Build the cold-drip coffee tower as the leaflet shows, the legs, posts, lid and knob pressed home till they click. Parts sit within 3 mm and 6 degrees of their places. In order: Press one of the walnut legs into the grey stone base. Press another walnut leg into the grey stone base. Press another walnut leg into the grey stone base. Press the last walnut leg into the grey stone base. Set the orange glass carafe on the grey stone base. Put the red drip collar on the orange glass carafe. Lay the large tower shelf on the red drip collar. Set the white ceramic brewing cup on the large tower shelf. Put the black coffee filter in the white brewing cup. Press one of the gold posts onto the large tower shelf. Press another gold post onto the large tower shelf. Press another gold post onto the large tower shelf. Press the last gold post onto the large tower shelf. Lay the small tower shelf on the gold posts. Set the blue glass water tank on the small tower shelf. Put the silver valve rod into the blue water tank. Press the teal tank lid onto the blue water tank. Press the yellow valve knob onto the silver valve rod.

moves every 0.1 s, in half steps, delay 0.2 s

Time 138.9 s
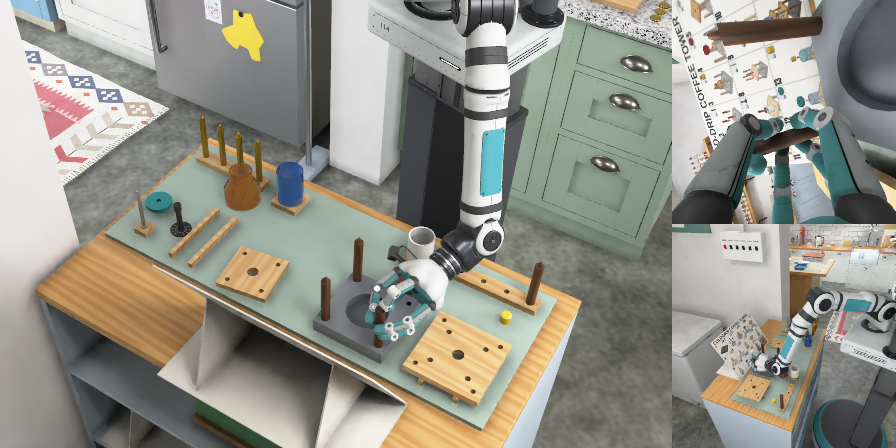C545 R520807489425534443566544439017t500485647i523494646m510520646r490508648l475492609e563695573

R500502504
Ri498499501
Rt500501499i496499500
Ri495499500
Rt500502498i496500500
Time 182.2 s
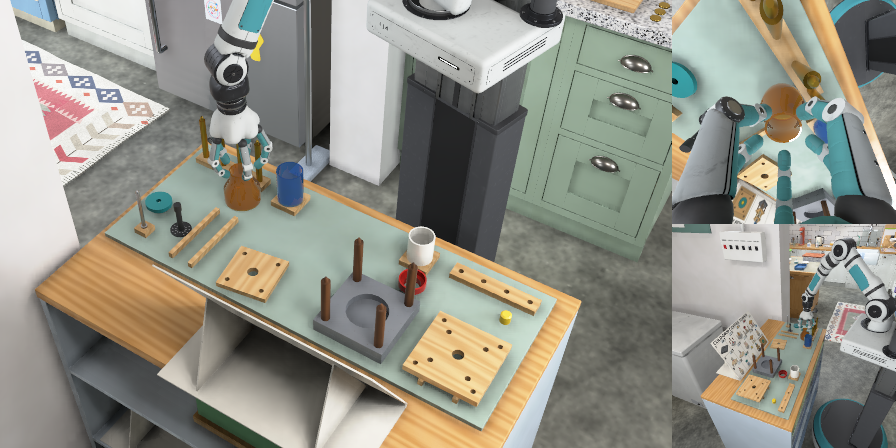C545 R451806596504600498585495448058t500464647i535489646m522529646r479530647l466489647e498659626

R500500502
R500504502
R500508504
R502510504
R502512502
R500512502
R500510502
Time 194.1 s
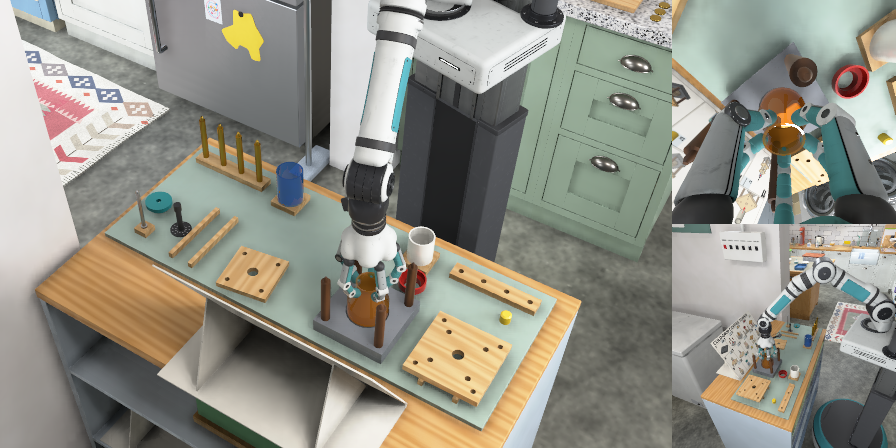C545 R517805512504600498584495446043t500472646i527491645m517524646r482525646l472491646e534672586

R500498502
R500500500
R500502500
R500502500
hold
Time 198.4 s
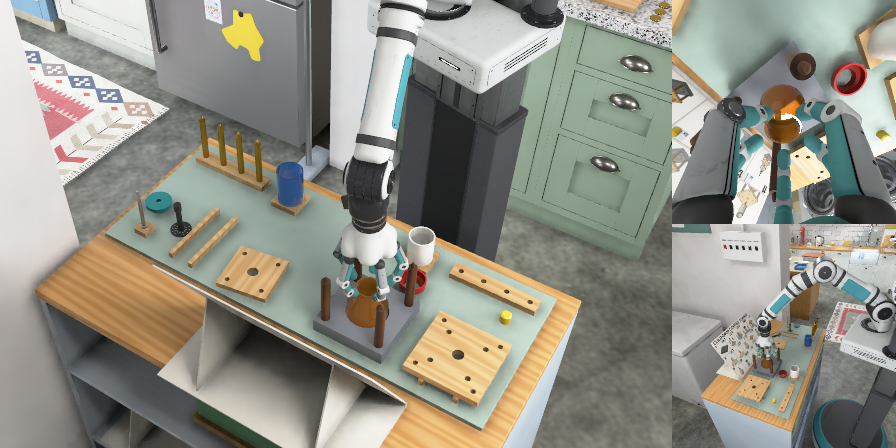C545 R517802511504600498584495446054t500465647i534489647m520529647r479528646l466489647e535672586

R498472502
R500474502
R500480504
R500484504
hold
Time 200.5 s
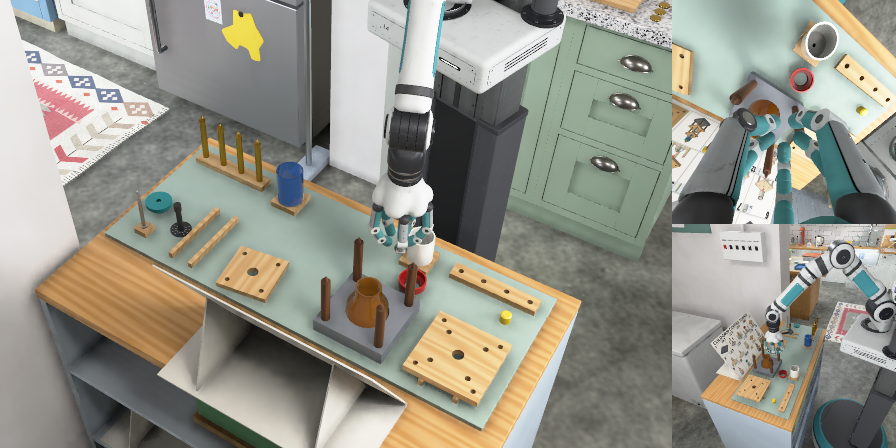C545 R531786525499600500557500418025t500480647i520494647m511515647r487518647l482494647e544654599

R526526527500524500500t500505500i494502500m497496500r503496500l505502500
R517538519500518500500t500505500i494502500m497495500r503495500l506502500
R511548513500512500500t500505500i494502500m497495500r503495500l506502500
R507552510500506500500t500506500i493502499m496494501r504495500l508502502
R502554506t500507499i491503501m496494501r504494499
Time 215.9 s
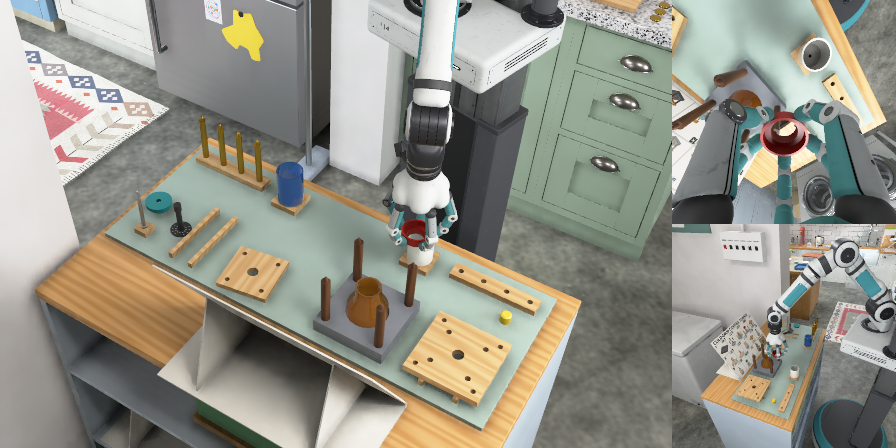C545 R536784524500600501581500442050t500467646i531490646m520527646r481527646l469490647e547653600

R448498473498496502500
R450500475500496502500
R455514477500496500500
R463530480
R477544489
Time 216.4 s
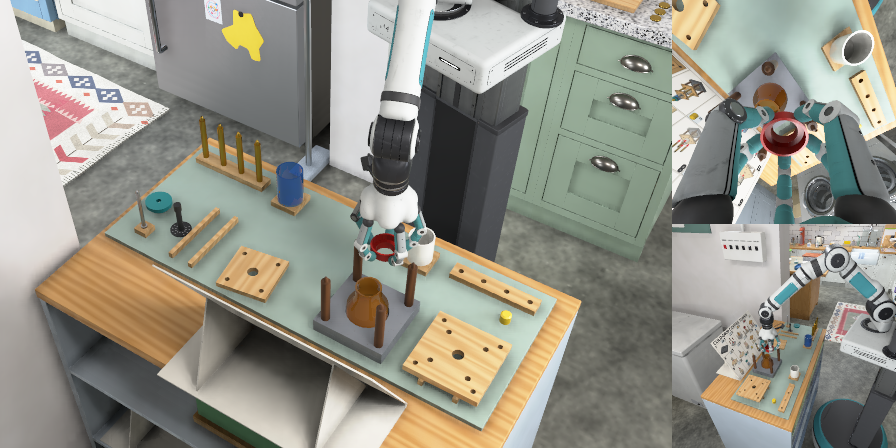C545 R522784516500600501584500445050t500467646i531490646m520527646r481527646l469490647e540659594

R490550499
R496544502
R498530502
R500514502
hold
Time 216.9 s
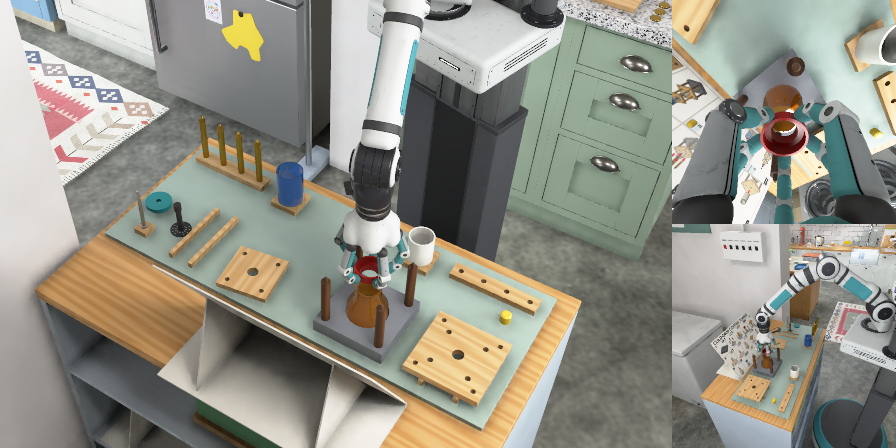C545 R516796512500600501584500446050t500467646i531490646m520527646r481527646l469490647e536668588

hold
hold
hold
R500500502
R500504500
R502504500i488505495m492490495r507491496l512504495
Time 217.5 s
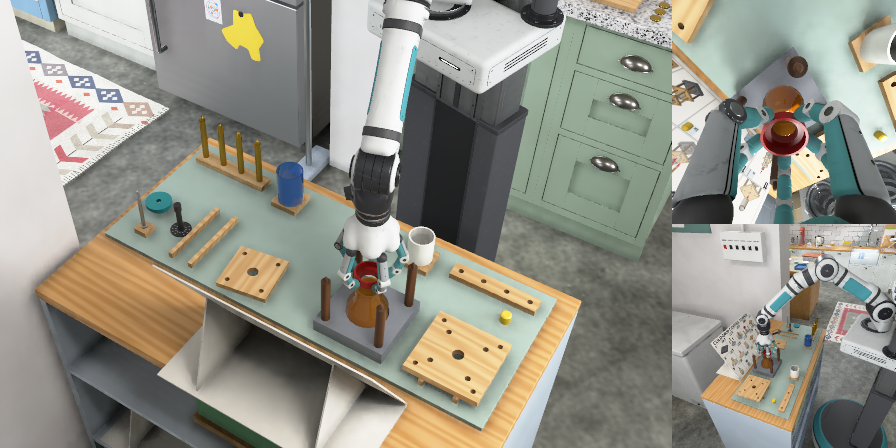C545 R516798512500600501584500446050t500467646i531490646m520527646r481527646l469490647e536669587

R502502500
R500502502
R500504502
R500506502
R500506502
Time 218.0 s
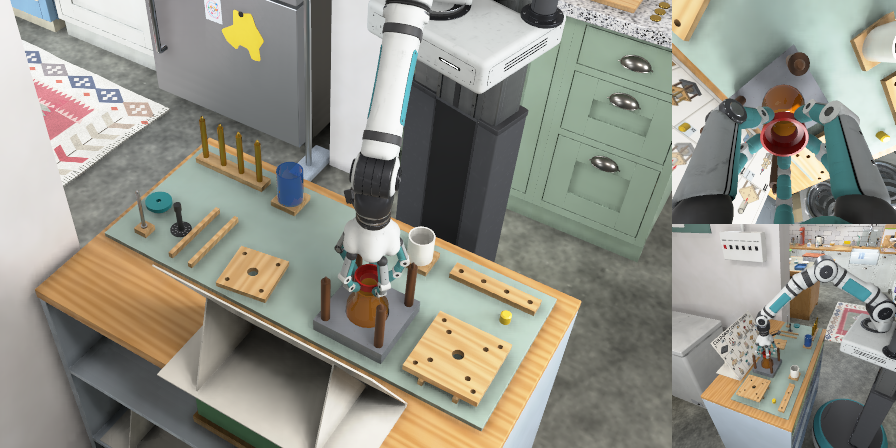C545 R517800511500600501584500446050t500468646i531490646m519527646r481527646l469490646e536670587

R500504504
R500504504
R500504504
R500504502
R498504502
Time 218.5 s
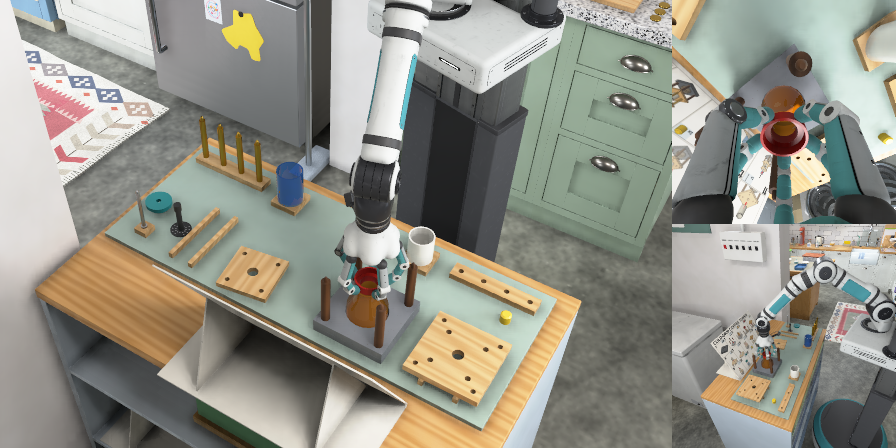C545 R517802511500600501584500446050t500468646i531490646m519527646r481527646l469490646e536672586

R498504502
R500504502
hold
R500500502
hold
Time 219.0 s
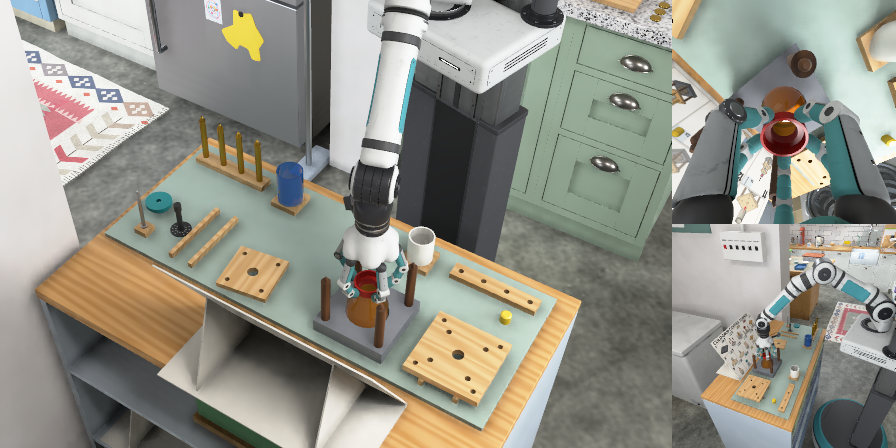C545 R516804511500600501584500446050t500468646i531490646m519527646r481527646l469490646e536673585

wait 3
Rt500504499i494502498m496495498r504495498l506502498
Rt500499500i499500500m500499500r500499500l501500500
Ri501500500m500501500r500501500l499500500
Rr500501500
Rt500499500i501500500m500501500r500501500l499500500
Rm501501500r499501500
Rt500495500i505498500m503504500r497504500l495498500
Rt500494500i505498500m504504500r496504500l494498500
Rm503503500r497503500
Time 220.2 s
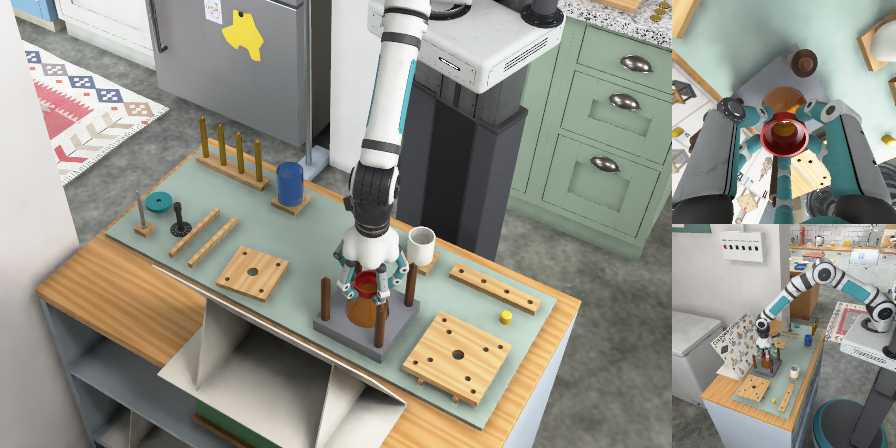C545 R516804511500600501584500446055t500465646i534490647m521529647r479529647l467489647e536673585

hold
hold
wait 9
R500482504
R502466504
R502452504
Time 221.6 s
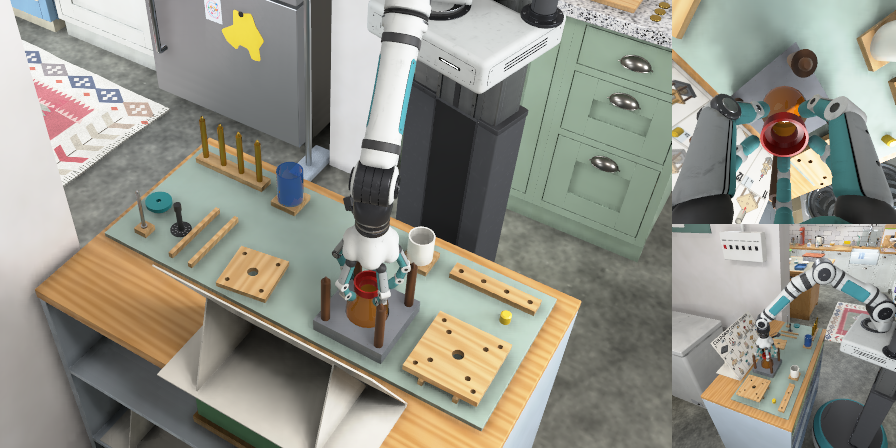C545 R516804511500600501584500446065t500459646i538488647m524533647r476533647l461487647e536673585

R504446502
R514446493
R525456486
R539474478
R549492473
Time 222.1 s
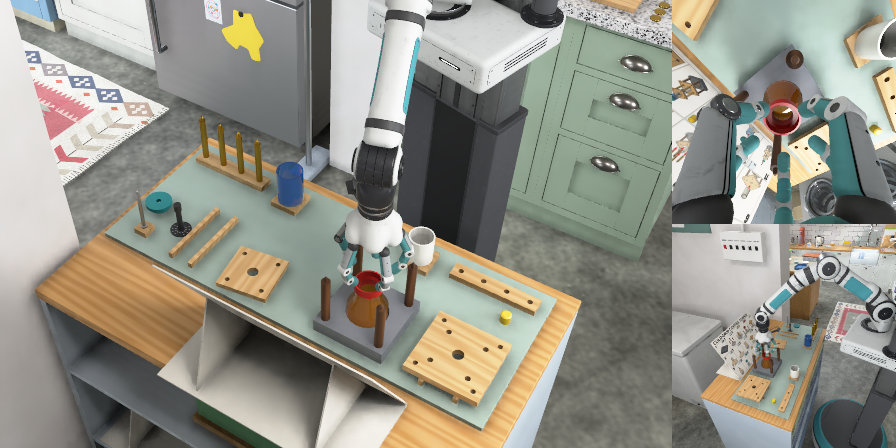C545 R518792510500600500584500446065t500459646i538488647m524533647r476533647l461487647e537667589

R552498473
R550498473
R550498469
R550502469
R552500471
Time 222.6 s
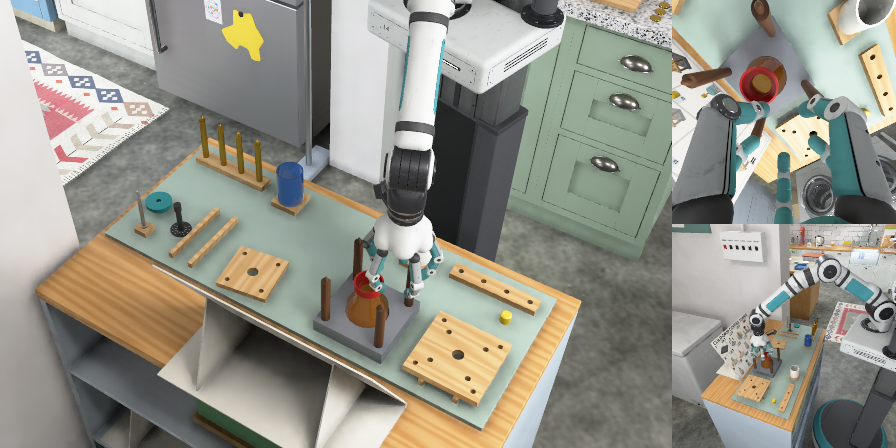C545 R530789503500600501584500446065t500459646i538488647m524533647r476533647l461487647e544669586

R552500471
R548502471
R546508471
R545518473
R545528477
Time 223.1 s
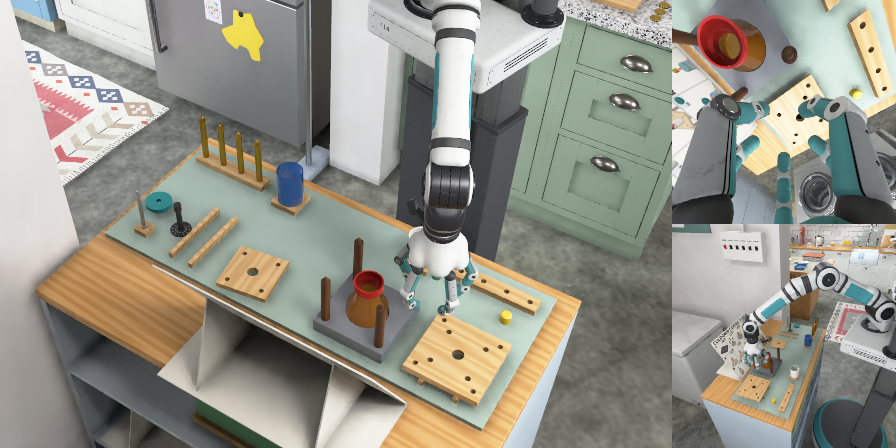C545 R544790494500600501584500446065t500459646i538488647m524533647r476533647l461487647e550675582

R541534478
R539538480
R529546486
R520552495
R510554501
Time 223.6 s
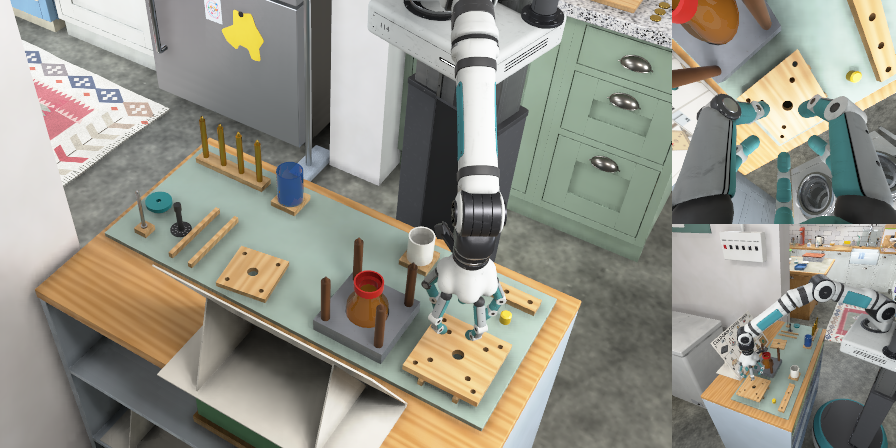C545 R556798487500600501584501446065t500459646i538488647m524533647r476533647l461487647e555686576

R502554504
R498542504
R498528504
R500512504
hold
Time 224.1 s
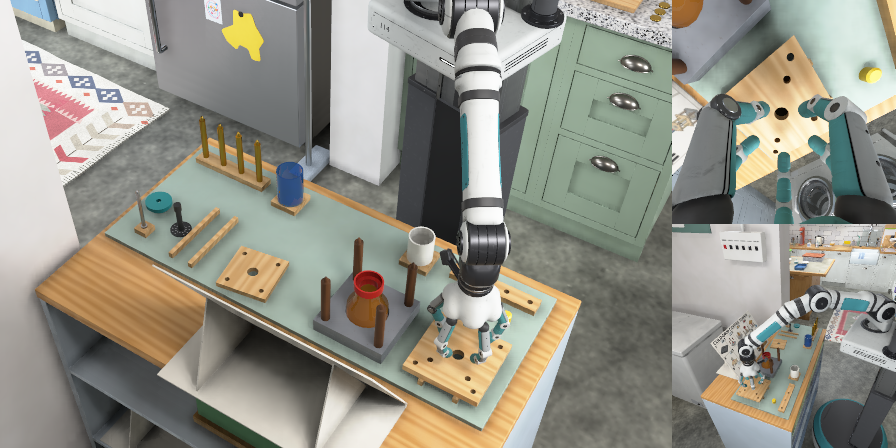C545 R559813486500600501584500446065t500459646i538488647m524533647r476533647l461487647e557696573

hold
Rt500499500i501499500m500501500r500501500
Rt500488503i512496502m507510502r493510502l489496502
Rt500462502i536488501m522531501r478531501l464488501
Rt500441491i555482492m537550490r466547492l441481490
Rt500441480i561480480m537550481r462552480l440481481
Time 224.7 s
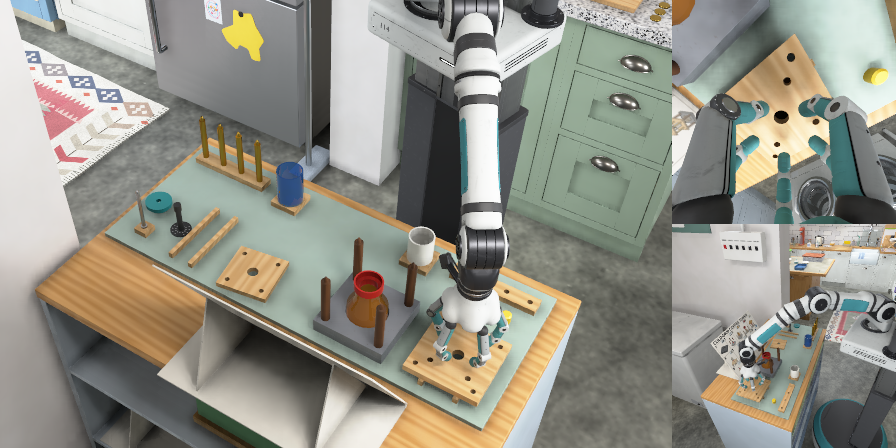C545 R559815486500600501584500446071t500457647i541487647m525535647r475535647l459487647e557698572

Rt500461481i543486480m526535480r473536480l458487480
Rt500481487
Rt500491493
Rt500496495
Rt500499498
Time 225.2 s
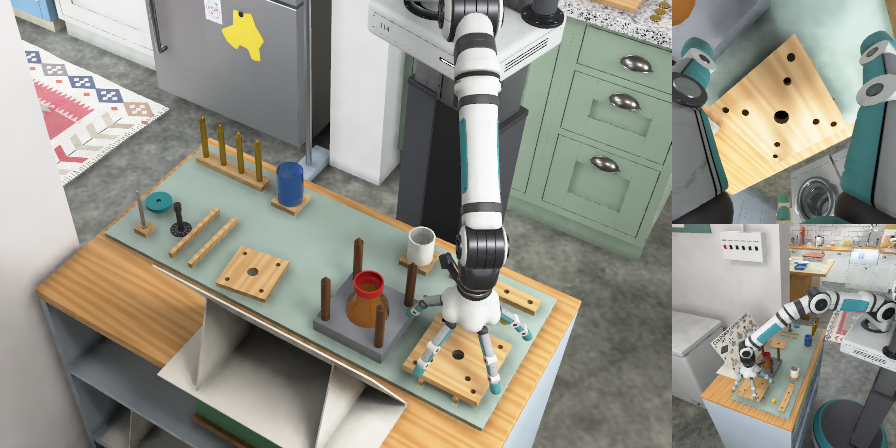C545 R559815486500600501584500446158t500388633i610464631m568593631r432594631l390464631e557698572

Rm500501499
R500504504
R500510502
R502516502500498500500
R502520502
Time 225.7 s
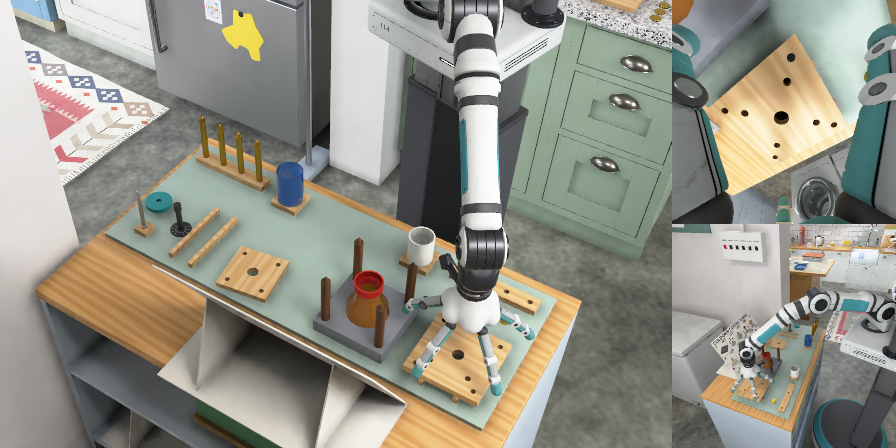C545 R559816486500600501584500446158t500383627i612464629m569595629r430595629l388464629e557698572

R502522504
R502522504
R502522504
R500522504
R500514502
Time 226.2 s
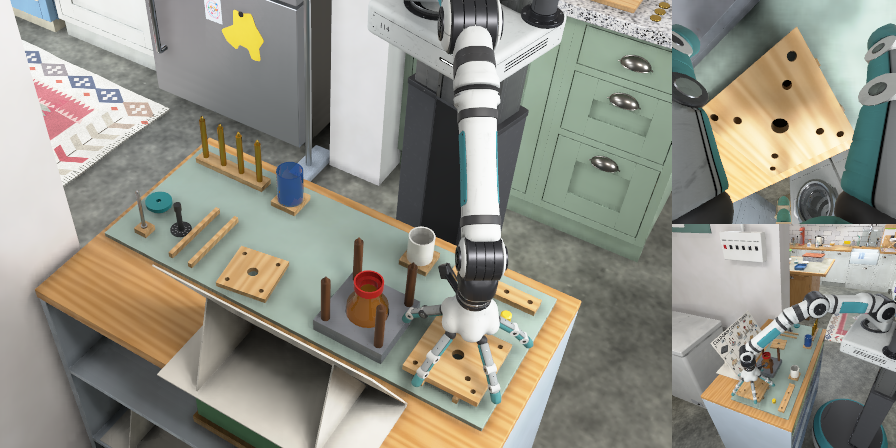C545 R559822486500600501585500447158t500383627i612464629m569595629r430595629l388464629e557703571

R500510504
R500504504
hold
hold
Rt500502501i498500501m499498502r501499501l502500501
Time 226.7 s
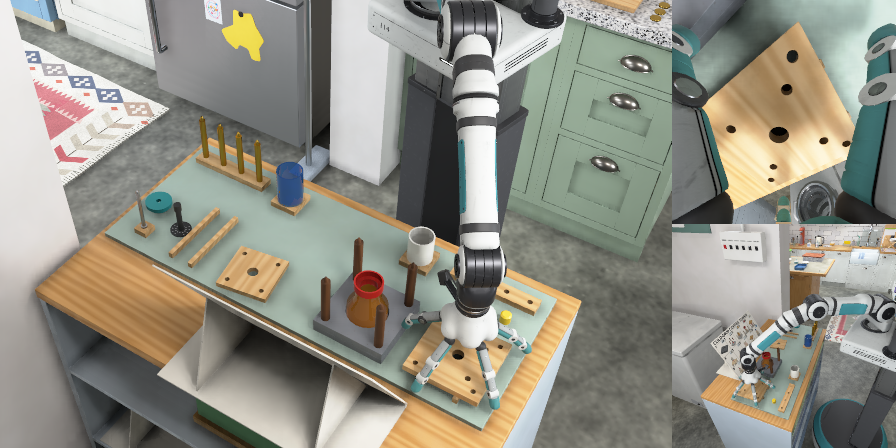C545 R559826486500600501585500447158t500383627i612464629m569595629r430595629l388464629e557706571

Rt500505504i495502503m497495504r504496503l505501503
hold
Rt500505505i495502503m497496503r503496503l505502503
Rt500505504i495502503m497496502r503495503l505502502
Rt500506504i495501503m497496502r503495503l505502502
Rt500506504i495501503m497496502r503496503l505502503
Ri495501503m497496504r503496504l505501504
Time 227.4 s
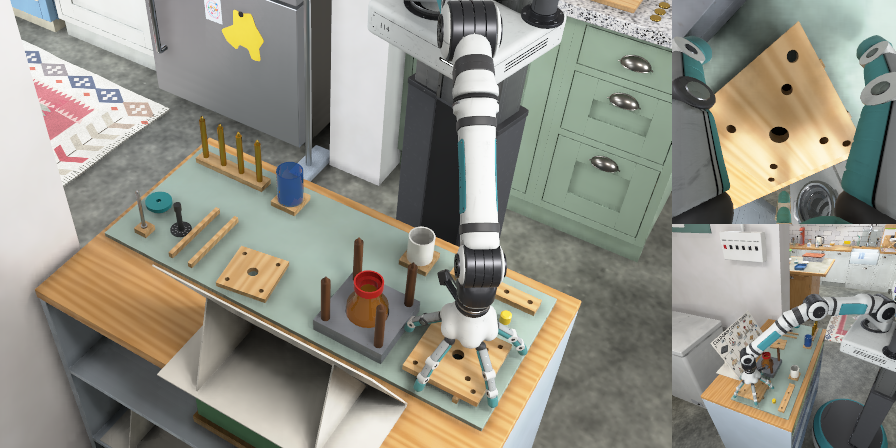C545 R559826486500600501585500447158t500391634i605466634m564589634r436589634l396466634e557706571

Rt500503503i496501504
Rt500502503i496502504r503496504l503501503
Rt500503503i495502504m497496504r503495504l504501503
Rt500505504i493503505m497496504r504495504l504502504
Rt500507504i493502505m496495504r504495504l505502504
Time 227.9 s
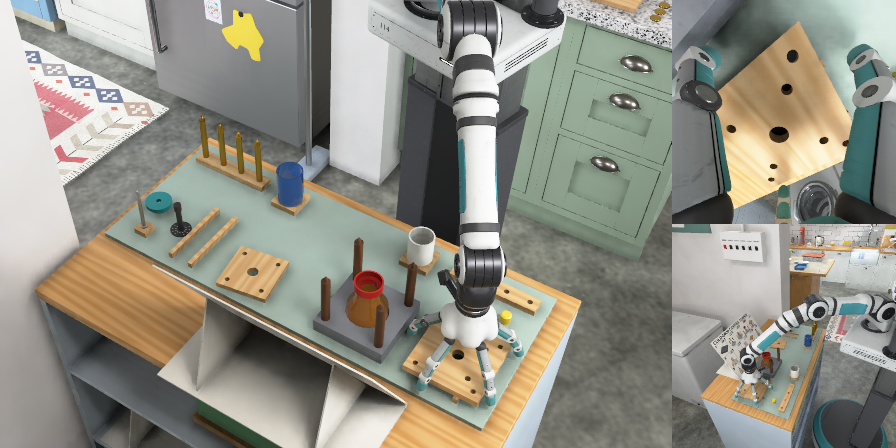C545 R559826486500600501585500447158t500397639i599468639m561584638r439583639l402468638e557706571

Ri494502504m496495504r503496503l505502503
Rt500505503i493502504m496494504r503496503l507502504
Ri493502504r503496503l506502504
Rt500503502i493502502m497495503
Rt500503501i494502501m497496502r503496502l505502502
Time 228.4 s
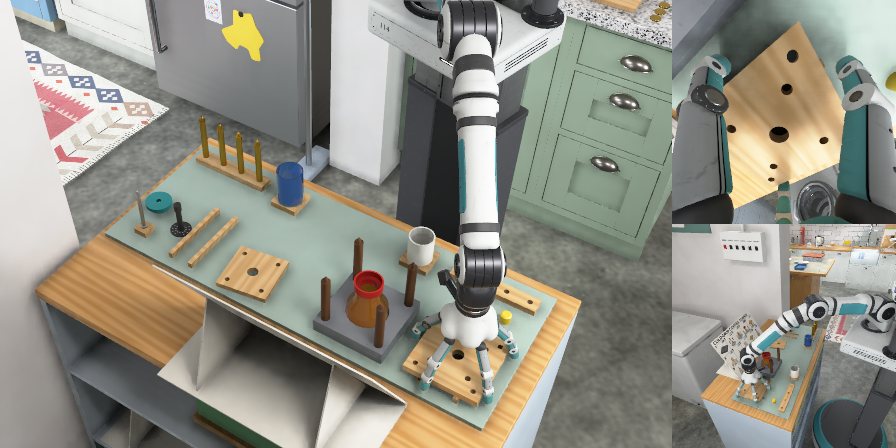C545 R559826486500600501585500447158t500405644i589471645m556577644r444577644l410471644e557706571

Rt500504502i495502500m499500500r500499500l507502501
Ri496501500m500501500r499501500l506502501
Rt500499499i496501500l501500500
Rt500501500i499500500m500499500r501499500l502501501
Rt500509503i487504503m492489504r508488504l515504504
Rt500518506i475508505m485478507r516478507l527508506
